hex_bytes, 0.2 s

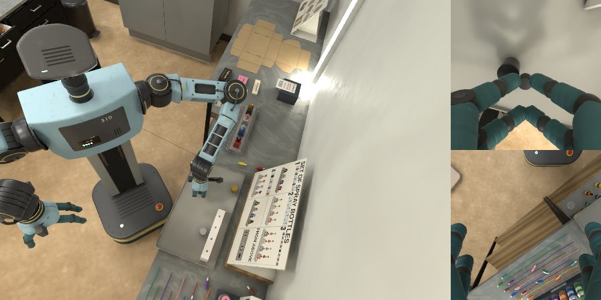R -369 799 189, 0 100 0, 85 0 52, 112, tips 19 -66 131, 19 66 131, -19 66 131, -19 -66 131. L 27 1113 439, 0 100 -1, -1 -1 -100, 7, tips 19 11 130, 19 -12 130, -19 -5 128, -19 5 128. Base. Camera 1198, 11 86 50, 99 -13 0

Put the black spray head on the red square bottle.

8008008008008008000008008008008008008008008008008008008009BB61878E7FB801698FFF800800800800800800800800800800800800800800800
